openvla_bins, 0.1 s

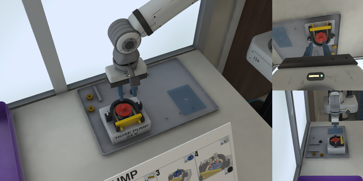R -27 12 848, 1 67 75, -93 29 -24, 33. Camera 794, -1 -66 -75

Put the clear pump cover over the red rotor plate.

147 121 133 127 128 128 169
